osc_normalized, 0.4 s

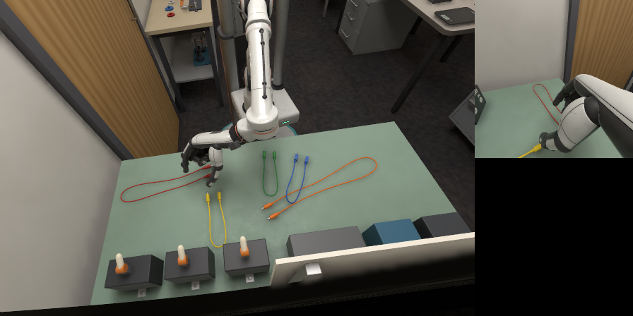R 505 -364 100, 31 -50 -81, -74 -66 13, 49, tips 22 17 177, 22 114 178, 9 62 105, -14 57 93, -30 56 84. Base. Camera 927 -282 748, -56 8 -82, 27 96 -9

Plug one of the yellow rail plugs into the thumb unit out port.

[0.308, 0.009, 0.006, 0.143, 0.105, 0.710, 0.29, 0.000, 0.002, -0.001, 0.000, 0.019, -0.001, 0.000, 0.000, 0.001, 0.000, 0.006, 0.000, 0.004, -0.001, 0.001, 0.000, 0.000, 0.000]
